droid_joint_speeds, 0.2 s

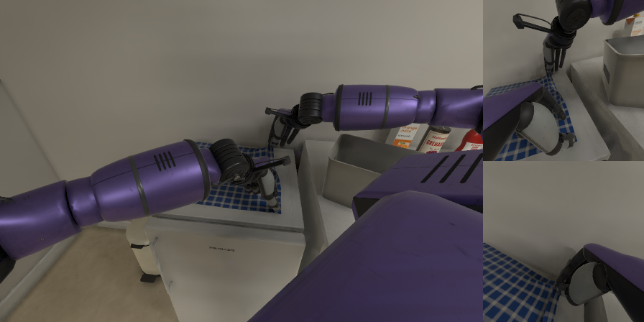R joints -29 95 24 116 42 -58 96, 751 -733 87, 31 7 -95, 69 -70 17, 0, tips 26 78 214, 36 99 219, 7 97 218, -22 95 213, -49 99 191. L joints 87 -19 -93 78 -119 50 -107, 509 -511 38, -30 -31 -90, -76 65 2, 25, tips 26 -47 218, 26 -121 220, 11 -76 130, -17 -70 116, -37 -68 104. Torso joints 401. Head -38 34. Camera 130 -55 604, 65 -51 -57, -61 -79 1

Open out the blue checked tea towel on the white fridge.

[0.00, 0.01, 0.00, 0.00, 0.00, 0.00, 0.00, 1.00, 0.000, 0.000, 0.000, 0.000, 0.000, 0.000, 0.000, 0.000, 0.000, 0.000, 0.000, 0.000, 0.000, 0.000, 0.000, 0.11, 0.03, -0.01, 0.18, -0.11, 0.08, 0.08, 0.82, -0.001, 0.019, 0.000, 0.010, 0.008, -0.006, 0.000, 0.000, 0.000, 0.000, 0.000, 0.000, 0.000, 0.000, 0.000, 0.000, 0.00, 0.00]
